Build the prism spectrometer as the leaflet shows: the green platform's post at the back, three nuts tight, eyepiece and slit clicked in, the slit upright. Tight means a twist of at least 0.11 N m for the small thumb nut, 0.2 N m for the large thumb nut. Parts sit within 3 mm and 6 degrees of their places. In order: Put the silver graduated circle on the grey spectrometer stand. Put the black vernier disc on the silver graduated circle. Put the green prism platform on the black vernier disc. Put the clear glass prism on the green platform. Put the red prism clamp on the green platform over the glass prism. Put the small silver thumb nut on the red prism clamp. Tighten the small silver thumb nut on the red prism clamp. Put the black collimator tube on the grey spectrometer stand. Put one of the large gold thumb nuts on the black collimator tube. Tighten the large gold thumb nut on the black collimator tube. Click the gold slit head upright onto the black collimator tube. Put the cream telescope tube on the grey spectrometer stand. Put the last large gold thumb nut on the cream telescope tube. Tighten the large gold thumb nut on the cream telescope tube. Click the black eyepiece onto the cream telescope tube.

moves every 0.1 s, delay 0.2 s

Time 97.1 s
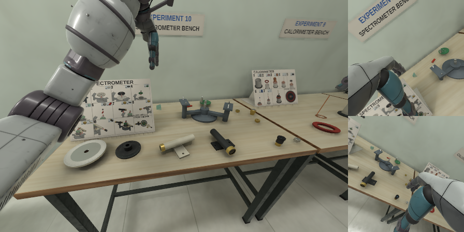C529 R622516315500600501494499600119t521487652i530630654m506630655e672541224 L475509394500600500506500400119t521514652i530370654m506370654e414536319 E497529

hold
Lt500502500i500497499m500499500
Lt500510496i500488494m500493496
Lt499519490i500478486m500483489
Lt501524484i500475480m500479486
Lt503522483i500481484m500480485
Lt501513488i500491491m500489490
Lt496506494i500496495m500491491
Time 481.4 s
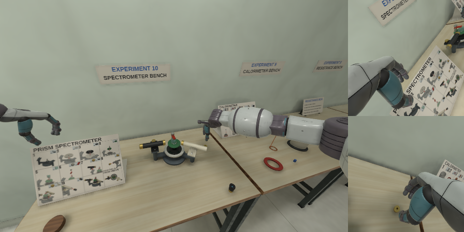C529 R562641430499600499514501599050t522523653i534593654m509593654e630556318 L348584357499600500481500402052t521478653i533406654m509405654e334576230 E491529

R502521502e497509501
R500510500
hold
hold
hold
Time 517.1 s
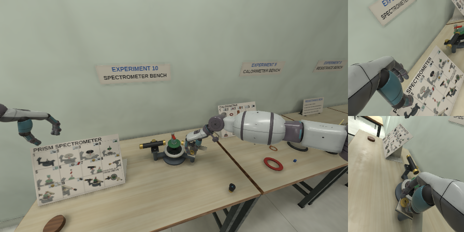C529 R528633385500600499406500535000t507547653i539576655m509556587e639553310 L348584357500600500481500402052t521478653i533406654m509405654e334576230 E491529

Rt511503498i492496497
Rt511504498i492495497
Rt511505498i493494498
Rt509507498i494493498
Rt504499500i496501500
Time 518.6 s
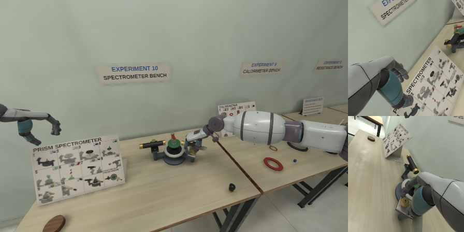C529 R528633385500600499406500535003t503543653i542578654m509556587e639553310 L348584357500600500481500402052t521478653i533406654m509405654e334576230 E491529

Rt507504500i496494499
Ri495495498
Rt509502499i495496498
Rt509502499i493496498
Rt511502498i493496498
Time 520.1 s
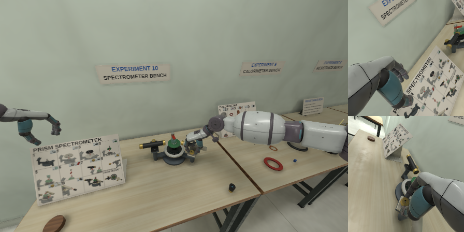C529 R528633385500600499406500535016t521535653i524586655m509556587e639553310 L348584357500600500481500402052t521478653i533406654m509405654e334576230 E491529

Rt488510499i512491499
Rt496510499i504492499
Rt504510499i498492499
Rt507509500i495491499
Rt507504500i495493499
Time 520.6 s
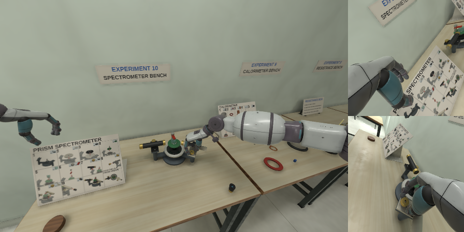C529 R528633385500600499406500535000t504546652i541577654m509556587e639553310 L348584357500600500481500402052t521478653i533406654m509405654e334576230 E491529

Rt507503500i496495498
Rt508502499i495496498
Rt509502499i494496498
Rt510502499i492496498
Rt511503499i492495498
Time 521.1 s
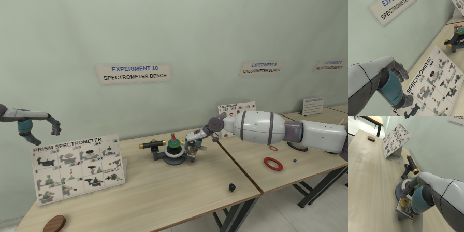C529 R528633385500600499406500535000t508546653i537577655m509556587e639553310 L348584357500600500481500402052t521478653i533406654m509405654e334576230 E491529

Rt512504498i493495498
Rt511506498i494494498
Rt509507498i495493498
Rt504498500i496501500
Rt502495500i498504500
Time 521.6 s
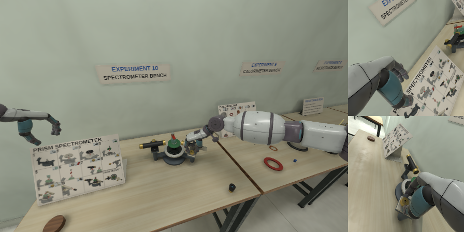C529 R528633385500600499406500535008t519540653i526582655m509556587e639553310 L348584357500600500481500402052t521478653i533406654m509405654e334576230 E491529

Rt501495500i500505500
Rt496497500i505503500
Rt489501500i512499500
Rt484506500i516494500
Rt484509499i514491499
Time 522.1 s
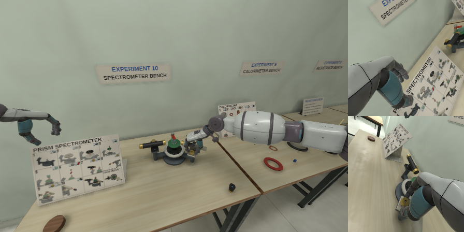C529 R528633385500600499406500535016t519535653i526586655m509556587e639553310 L348584357500600500481500402052t521478653i533406654m509405654e334576230 E491529

Rt492509499i507491499
Rt501510499i500492499
Rt507510500i495491499
Rt509506500i495493499
hold
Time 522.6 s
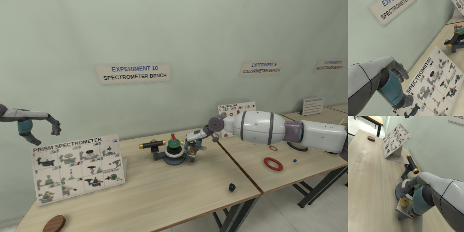C529 R528633385500600499406500535000t505547652i541576654m509556587e639553310 L348584357500600500481500402052t521478653i533406654m509405654e334576230 E491529

Rt507503499i495495498
Rt508502499i494496498
Rt510502499i493496498
Rt511503499i493496498
Rt512504498i493495497
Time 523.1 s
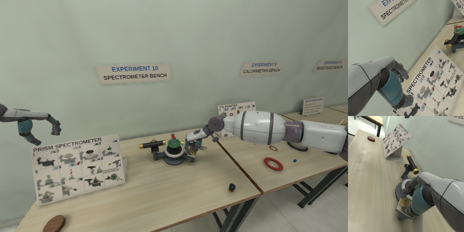C529 R528633385500600499406500535002t509545653i536578655m509556587e639553310 L348584357500600500481500402052t521478653i533406654m509405654e334576230 E491529

Rt511505498i492494498
Rt510506498i494493498
Rt505499500i495501500
Rt503497500i498503500
Rt502495500i500505500
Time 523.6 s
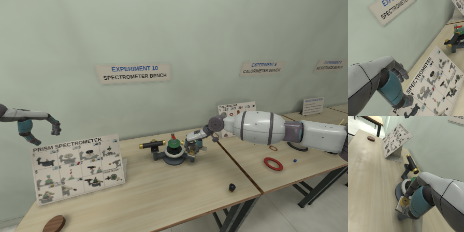C529 R528633385500600499406500535009t520540653i524582655m509556587e639553310 L348584357500600500481500402052t521478653i533406654m509405654e334576230 E491529

Rt499496500i503503500
Rt492499500i509501500
Rt484504500i514496500
Rt483509500i516492500
Rt489509499i510491499
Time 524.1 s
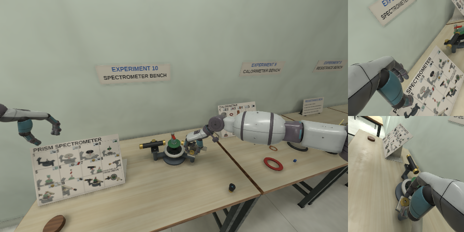C529 R528633385500600499406500535015t517535653i529586655m509556587e639553310 L348584357500600500481500402052t521478653i533406654m509405654e334576230 E491529

Rt498509499i503491499
Rt505509499i496491498
Rt507509499i494491498
Rt507505500i495494499
Rt507503500i496495499
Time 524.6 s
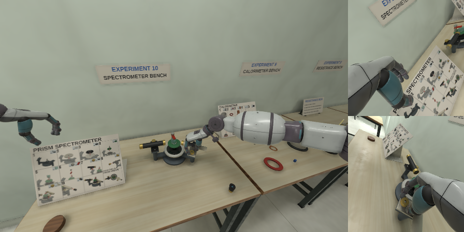C529 R528633385500600499406500535000t506547652i540575654m509556587e639553310 L348584357500600500481500402052t521478653i533406654m509405654e334576230 E491529

Rt508502500i495496499
Rt509502499i494496498
Rt511502499i493496498
Rt511503498i492495497
Rt511505498i492494498
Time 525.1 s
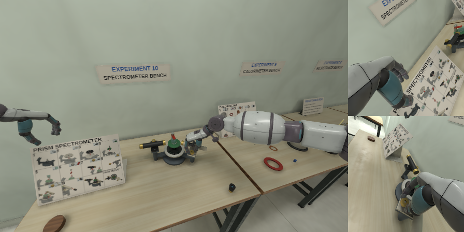C529 R528633385500600499406500535003t510544653i535579655m509556587e639553310 L348584357500600500481500402052t521478653i533406654m509405654e334576230 E491529

Rt510506498i493493498
Rt509507498i496493498
Rt504498500i497502500
Rt502495500i499505500
R500500499i501505500
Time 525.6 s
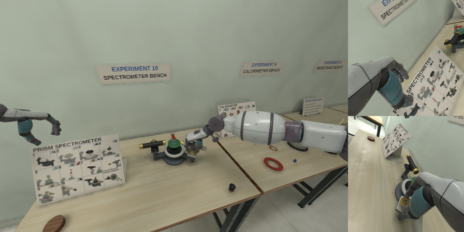C529 R528633385500600499406500535009t521540653i523582655m509556587e639553310 L348584357500600500481500402052t521478653i533406654m509405654e334576230 E491529

Rt495497500i506502500
Rt487502500i513498500
Rt483507500i516493500
Rt485509500i513491500
Rt494509499i506491499
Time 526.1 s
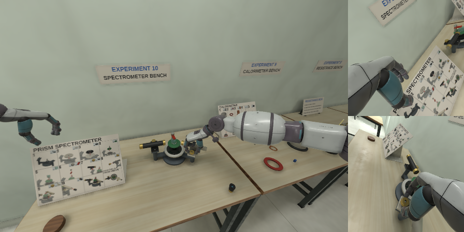C529 R528633385500600499406500535014t513536653i532585655m509556587e639553310 L348584357500600500481500402052t521478653i533406654m509405654e334576230 E491529

Rt503510499i499491499
Rt508510499i495491498
Rt508505500i495493499
Ri495495499
Rt507503499i495495498
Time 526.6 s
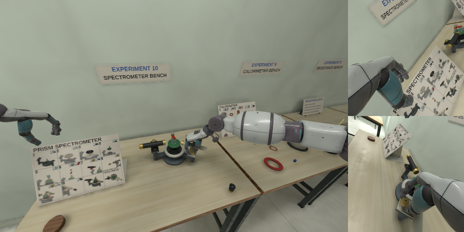C529 R528633385500600499406500535000t506548653i540575655m509556587e639553310 L348584357500600500481500402052t521478653i533406654m509405654e334576230 E491529

Rt509502499i494496498
Rt510502499i493496498
Rt511503499i492495498
Rt511504498i492495497
Rt511505498i493494498
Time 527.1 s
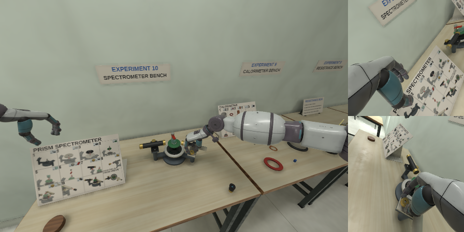C529 R528633385500600499406500535004t511543653i533580655m509556587e639553310 L348584357500600500481500402052t521478653i533406654m509405654e334576230 E491529

Rt510506498i495493498
Rt505498500i497500500
Rt503496500i499503500
Rt501495500i499504500
Rt497496500i503503500
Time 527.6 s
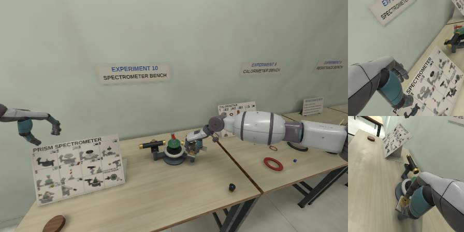C529 R528633385500600499406500535010t521539653i523583655m509556587e639553310 L348584357500600500481500402052t521478653i533406654m509405654e334576230 E491529

Rt490500500i510500500
Rt484505500i516495500
Rt484509500i516492500
Rt491509499i509491499
Rt499510499i500491499
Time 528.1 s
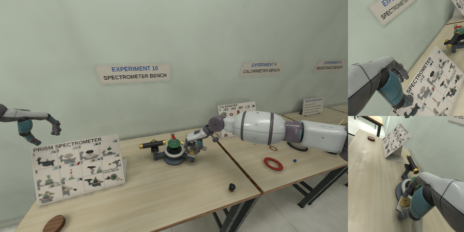C529 R528633385500600499406500535012t509538653i536583655m509556587e639553310 L348584357500600500481500402052t521478653i533406654m509405654e334576230 E491529

Rt505510499i495491498
Rt507509499i494491498
Rt507504500i496494499
Rt508503500i496495499
Rt509502499i495496498
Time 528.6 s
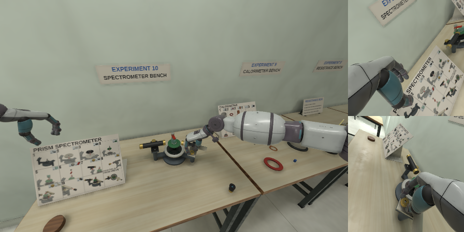C529 R528633385500600499406500535000t506548652i539575655m509556587e639553310 L348584357500600500481500402052t521478653i533406654m509405654e334576230 E491529

Rt510502499i493496498
R500501500t511502498i492496497
Rt511503498i492495497
Rt511505498i493494498
Rt510506498i494493498
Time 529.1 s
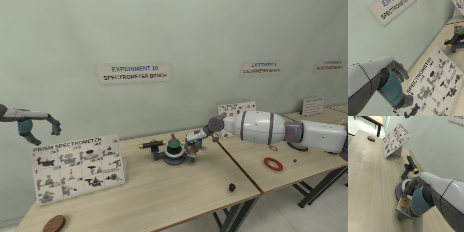C529 R528633385500600499406500535006t513542653i532580655m509556587e639553310 L348584357500600500481500402052t521478653i533406654m509405654e334576230 E491529

Rt508507498
Rt504497500i498502500
Rt502495500i499505500
Rt500495500i501505500
Rt493498500i507502500
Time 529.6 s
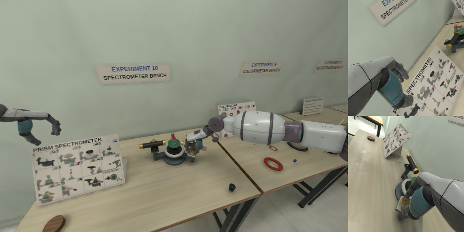C529 R528633385500600499406500535011t521538653i523583654m509556587e639553310 L348584357500600500481500402052t521478653i533406654m509405654e334576230 E491529

Rt486503500i514497500
Rt483508500i516492500
Rt488510500i512491500
Rt496509500i504491500
Rt503510499i497491499
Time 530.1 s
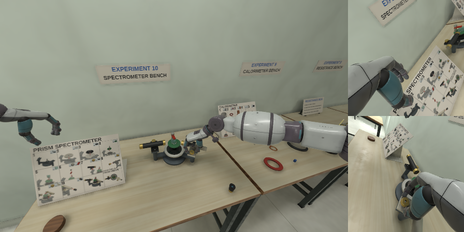C529 R528633385500600499406500535009t506539653i539581655m509556587e639553310 L348584357500600500481500402052t521478653i533406654m509405654e334576230 E491529

Rt507509499i494491498
Rt507505499i495494498
Rt507503500i496495498
Rt508502500i495496498
Rt509502499i494496498
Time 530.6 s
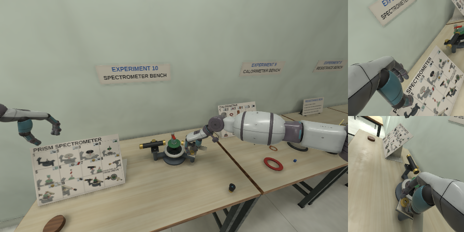C529 R528633385500600499406500535000t506547652i539576655m509556587e639553310 L348584357500600500481500402052t521478653i533406654m509405654e334576230 E491529

Rt511502499i493496498
Rt512503498i493495498
Rt512504498i493494498
Rt511506498i493493498
Rt509507498i495493498
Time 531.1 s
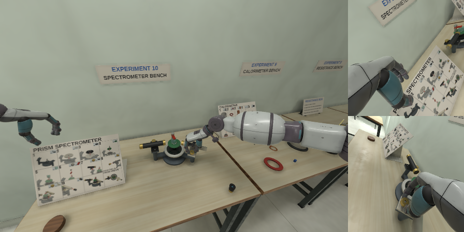C529 R528633385500600499406500535007t514541653i530581655m509556587e639553310 L348584357500600500481500402052t521478653i533406654m509405654e334576230 E491529

Rt504499500i496501500
Rt502496500i499504500
Rt501495500i500505500
Rt496497500i505503500
Rt488501500i511499500
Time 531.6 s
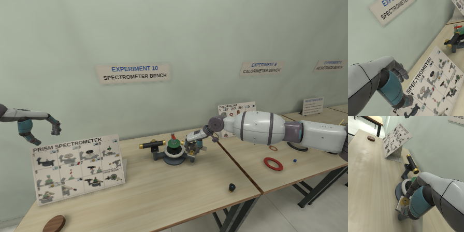C529 R528633385500600499406500535013t522537653i523584655m509556587e639553310 L348584357500600500481500402052t521478653i533406654m509405654e334576230 E491529

Rt483506500i516494500
Rt484509499i514491499
Rt492509499i507491499
Rt501510499i500491499
Rt507510500i495491499
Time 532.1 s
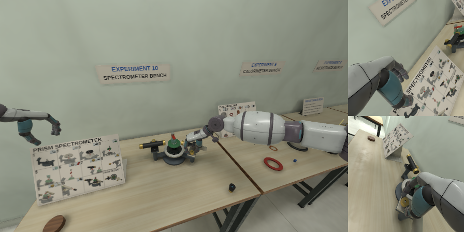C529 R528633385500600499406500535006t503541653i541579654m509556587e639553310 L348584357500600500481500402052t521478653i533406654m509405654e334576230 E491529

Rt509506500
Ri495495498
Rt508503499
Rt509502499i495496498
Rt510502499i493496498
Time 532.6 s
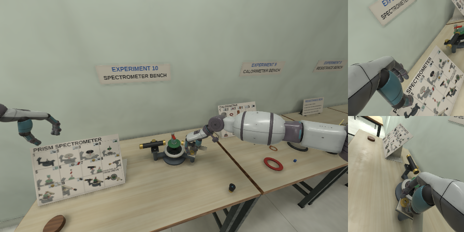C529 R528633385500600499406500535000t507547653i538576655m509556587e639553310 L348584357500600500481500402052t521478653i533406654m509405654e334576230 E491529

Rt511502499i492496498
Rt512503499i492495498
Rt511505498i493494498
Rt510506498i494493498
Rt506499500i496501500
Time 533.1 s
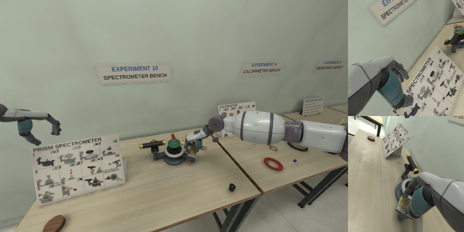C529 R528633385500600499406500535008t516541653i528581655m509556587e639553310 L348584357500600500481500402052t521478653i533406654m509405654e334576230 E491529

Rt503497500i498503500
Rt502495500i500505500
Rt498496500i502503500
Rt491499500i508501500
Rt484505500i514496500
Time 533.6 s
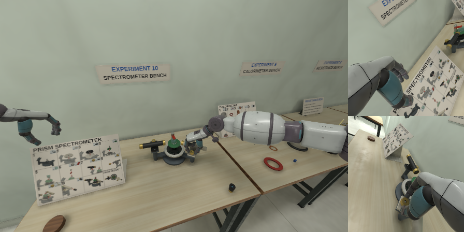C529 R528633385500600499406500535015t522536653i523586655m509556587e639553310 L348584357500600500481500402052t521478653i533406654m509405654e334576230 E491529

Rt483509500i516492500
Rt489510499i511491499
Rt498509499i503491499
Rt505509499i497491499
R500501500t508509499i495491498
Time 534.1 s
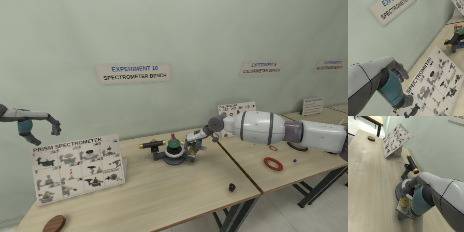C529 R528633385500600499406500535003t503543653i542578654m509556587e639553310 L348584357500600500481500402052t521478653i533406654m509405654e334576230 E491529

Rt507504500i495494499
Rt507503500i495495498
Rt508502499i494496498
Rt510502499i494496498
Rt511502499i493496498
